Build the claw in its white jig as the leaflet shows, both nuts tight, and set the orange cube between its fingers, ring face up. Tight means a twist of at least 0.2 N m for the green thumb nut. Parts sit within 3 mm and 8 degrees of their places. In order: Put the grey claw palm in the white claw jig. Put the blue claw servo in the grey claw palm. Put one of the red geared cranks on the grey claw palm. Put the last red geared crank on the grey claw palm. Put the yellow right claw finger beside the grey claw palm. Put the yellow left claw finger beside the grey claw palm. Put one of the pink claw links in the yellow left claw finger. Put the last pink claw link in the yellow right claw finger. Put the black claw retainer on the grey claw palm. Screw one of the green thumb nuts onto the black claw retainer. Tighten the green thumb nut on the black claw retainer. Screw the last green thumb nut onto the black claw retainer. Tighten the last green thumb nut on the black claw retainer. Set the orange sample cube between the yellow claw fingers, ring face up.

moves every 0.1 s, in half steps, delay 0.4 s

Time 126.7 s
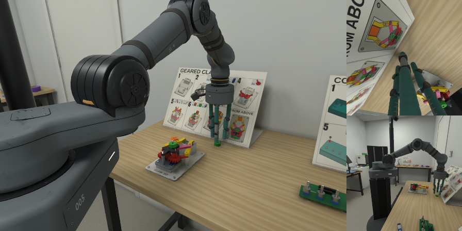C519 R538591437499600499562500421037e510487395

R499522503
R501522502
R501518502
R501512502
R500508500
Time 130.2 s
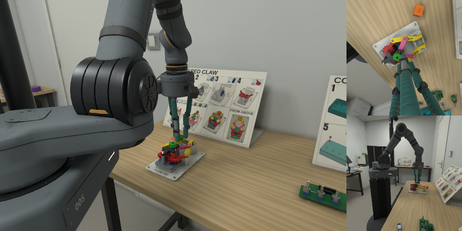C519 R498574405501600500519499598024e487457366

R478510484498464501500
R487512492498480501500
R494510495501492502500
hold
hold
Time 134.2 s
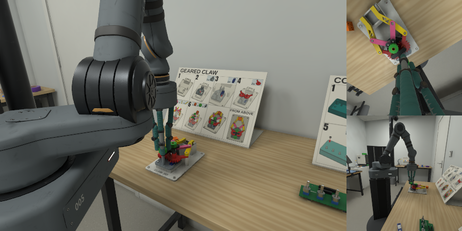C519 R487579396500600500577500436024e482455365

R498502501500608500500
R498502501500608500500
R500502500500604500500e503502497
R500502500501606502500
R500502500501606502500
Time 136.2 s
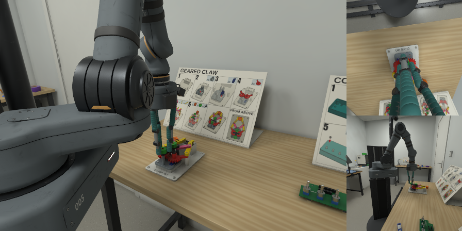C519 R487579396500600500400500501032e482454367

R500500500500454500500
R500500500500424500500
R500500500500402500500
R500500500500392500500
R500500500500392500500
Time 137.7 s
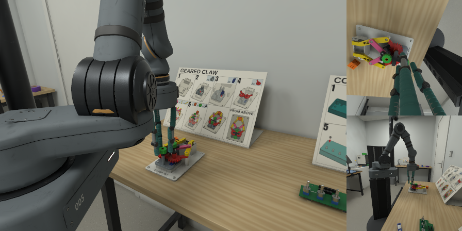C519 R487579396500600500554500416034e483455365

R500500500500392500500
R500500500500392500500
R500500500500390500500
R500500500500392500500
R500500500500394500500
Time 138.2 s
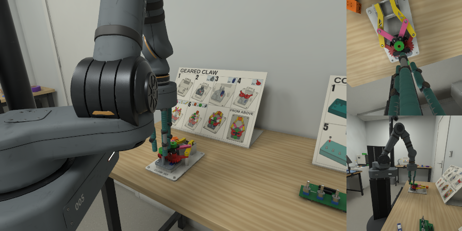C519 R487579396500600500600500501034e483456364

R500500500500390500500
R500500500500390500500
R500500500500390500500
R500500500500392500500
R500500500500392500500
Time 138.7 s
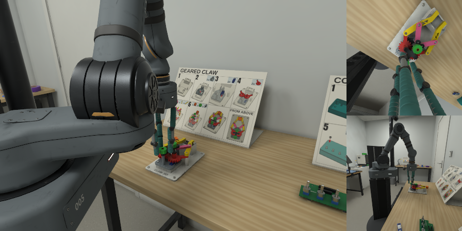C519 R487579396500600500552501585034e483456363

R500500500500392500500
R500500500500396500500
R500500500502414499500
R500500500502438499500
R500500500500466500500
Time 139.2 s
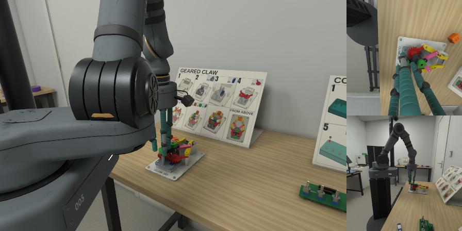C519 R487579396499600499455500589034e483457363

hold
hold
R500500500500500500476
hold
hold
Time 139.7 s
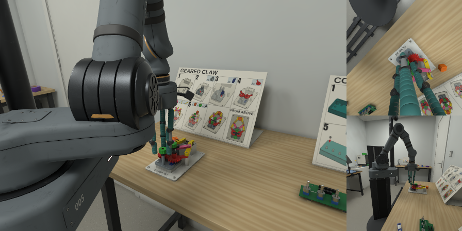C519 R487579396499600499418500558034e483457363

hold
hold
hold
hold
hold
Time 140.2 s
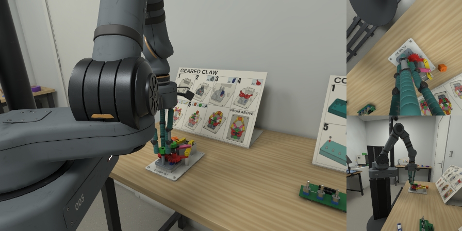C519 R487579396499600499418500557024e483457363

R500500500500524500500
R500500500500548500500
R500500500500574500500
R500500500500594500500
R500500500500602500500
R500500500500604500500
R500500500500606500500
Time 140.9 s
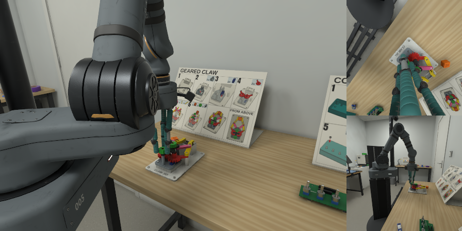C519 R487579396499600500435500576024e483457363

R500500500498606501500
R500500500498606501500
R500500500500606500500
R500500500500606500500
R500500500501604502500
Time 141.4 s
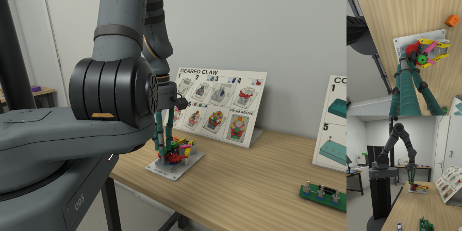C519 R487579396500600500524500597024e483456363

R498500501501604502500
R498500501500606500500
R498500501500606500500
R498500501501606502500
R500500500501604502500
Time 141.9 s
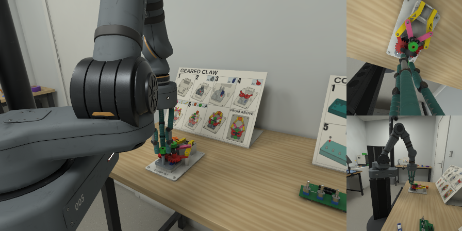C519 R487579396500600500594500534024e483456364

R500500500501606502500
R498500501500606500500
R498500501500604500500
R498500501502606499500
R498500501503606501500
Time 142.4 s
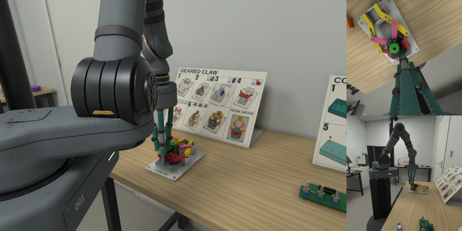C519 R487579396500600499580500440024e483456365

R500500500501606502500
R501500502501606502500
R498500501500606500500
R498500501500604500500
R498500501500604500500
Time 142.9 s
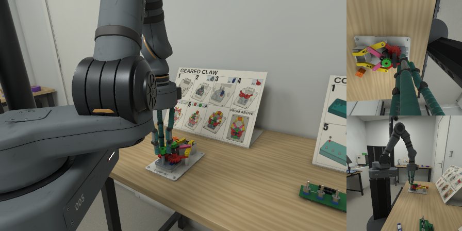C519 R487579396500600500495500400024e482455366

R500500500500602500500
R500500500500584500500
R500500500500562500500
R500500500500532500500
R500500500500510500500
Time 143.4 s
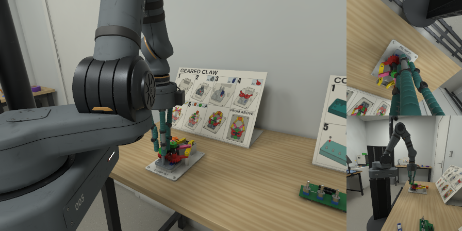C519 R487580396500600499414499448024e482454367

hold
hold
R500500500502500499510
R500498500502496499500
R500498500500478500500
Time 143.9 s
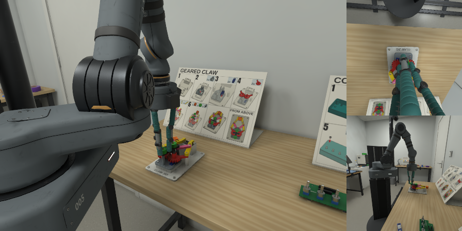C519 R487580396500600499401499484024e482454367

R500500500500456500500
R500502500500428500500
R500500500500406500500
R500500500500398500500
R500500500500396500500
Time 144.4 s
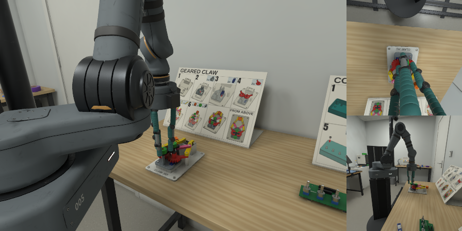C519 R487579396500600500404500473034e482454367

R500500500500396500500
R500500500500396500500
R500500500500396500500
R500500500500394500500
R500500500500396500500
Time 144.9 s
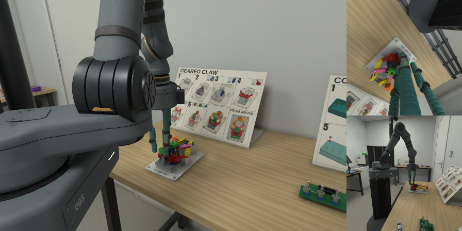C519 R487579396500600500460500408034e482455366

R500500500500394500500
R500500500500396500500
R500500500500394500500
R500500500500394500500
R500500500500396500500
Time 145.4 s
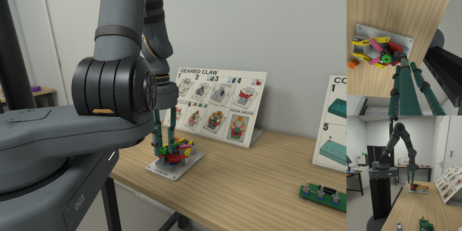C519 R487579396500600500554500416034e482455365

R500500500500396500500
R500500500500394500500
R500500500500396500500
R500500500500396500500
R500500500500396500500
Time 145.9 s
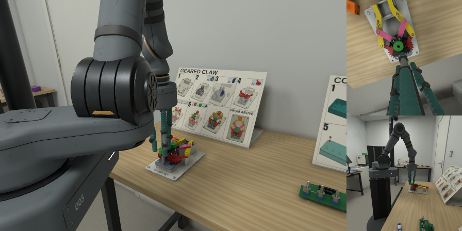C519 R487579396500600500600500498034e483456364

R500500500500396500500
R500500500500396500500
R500500500499394498500
R500500500499394498500
R500500500500396500500
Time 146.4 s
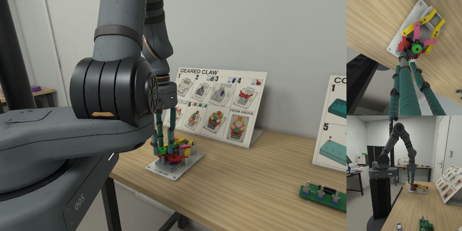C519 R487579396500600500558500582034e483456363

R500500500500396500500
R500500500500400500500
R500500500500416500500
R500500500500440500500
R500500500502468499500
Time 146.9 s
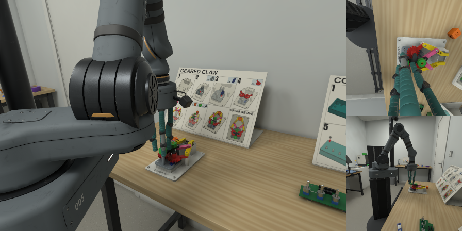C519 R487579396500600500465500594034e483456363

hold
hold
R501500502500500500476
hold
R500500500
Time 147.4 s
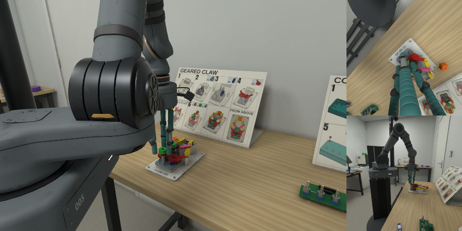C519 R487579396500600500419500559034e483457362

hold
hold
hold
hold
hold
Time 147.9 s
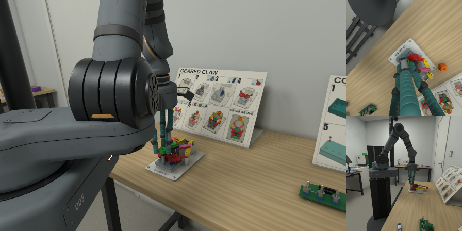C519 R487579396500600500419500559025e483457363

R500500500498522501500
R500500500498548501500
R500500500498574501500
R500500500500594500500
R500500500500604500500
R500500500500604500500
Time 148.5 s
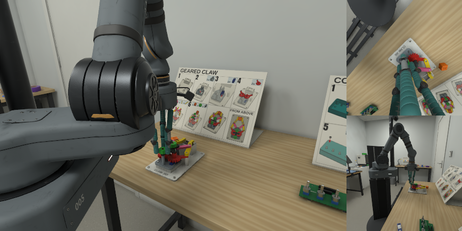C519 R487579396500600500423500564024e483457363

R500500500498606501500
R500500500499606503500
R499500498501606502500
R497500499500606500500
R498500501500604500500
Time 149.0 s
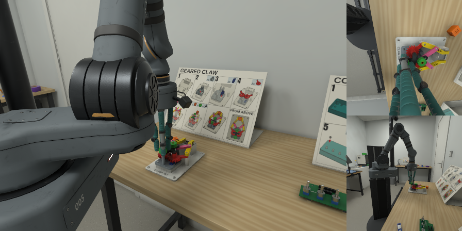C519 R487579396500600500497500600024e483456363

R498500501499604503500
R500500500501606502500
R498500501501608502500
R498500501501606502500
R498500501500604500500
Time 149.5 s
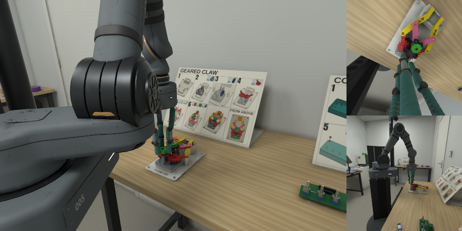C519 R487579396501600499586500551024e483456364

R498500501500606500500
R498500501501606502500
R500500500503606501500
R500500500502606499500
R500500500500604500500
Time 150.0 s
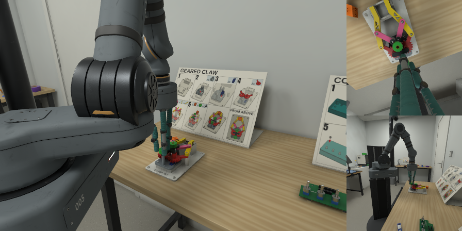C519 R487580396500600499590499456024e482456365

R500500500500606500500
R500500500500606500500
R500500500500606500500e501502496
R500500500500604500500
R500500500500604500500
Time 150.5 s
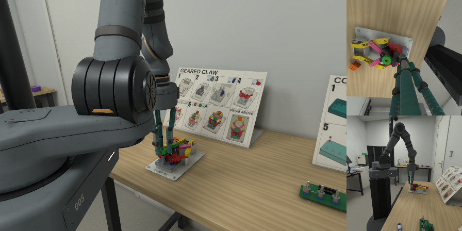C519 R487580396500600499513499401024e482455366

R500500500500604500500
R500500500500602500500
R500500500500584500500
R500500500500562500500
R500498500500534500500
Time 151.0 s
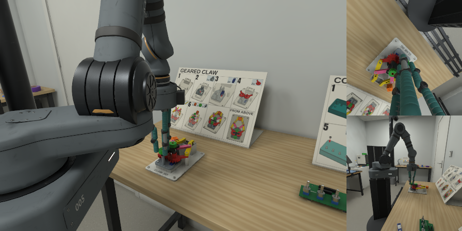C519 R487580396499600500425499434024e482455366

hold
hold
hold
R498500501498500501510
R498500501498496501500
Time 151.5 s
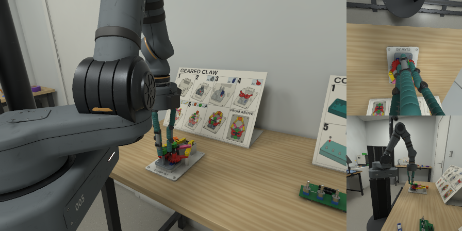C519 R487580396499600500401499485024e482455366

R500500500500478500500
R500500500502456499500
R500500500500428500500
R500500500500406500500
R500500500500396500500
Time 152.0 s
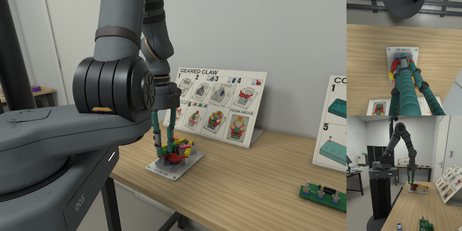C519 R487580396499600499402499479034e482455366

R499500498500394500500
R500500500500394500500
R501500502500396500500
R500500500500396500500
R500500500501396502500
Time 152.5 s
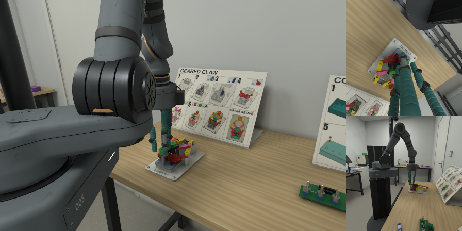C519 R487580396500600499451499413035e482455366

R500500500501396502500
R500500500500394500500
R500500500500394500500
R500500500500394500500
R500500500500396500500
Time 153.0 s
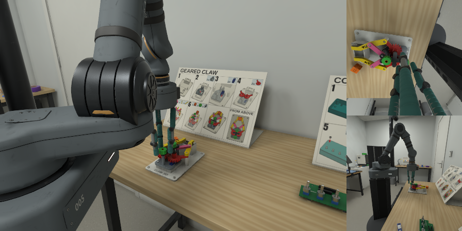C519 R487580396499600499544500410035e483456365

R500500500500394500500
R500500500500394500500
R500500500500396500500
R500500500500396500500
R502500499500394500500
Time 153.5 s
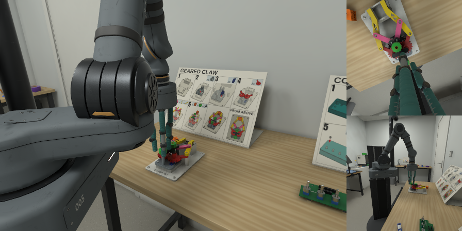C519 R487580396500600499597500478035e482456364

R500500500500394500500
R500500500500394500500
R500500500500396500500
R500500500500394500500
R500500500500394500500
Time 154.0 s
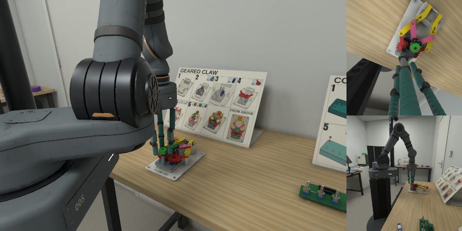C519 R487580396500600500565500576035e483456363

R500500500500394500500
R500500500500394500500
R500500500500398500500
R500500500500416500500
R500500500500440500500
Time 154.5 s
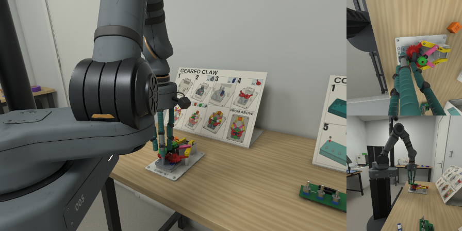C519 R487580396499600500474500597035e483457363

R500500500500468500500
hold
hold
R500500500500500500475
hold
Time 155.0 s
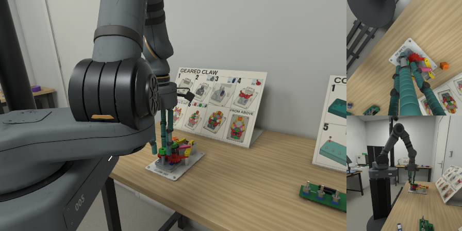C519 R487580396499600499420500560035e483457363

hold
hold
hold
hold
hold
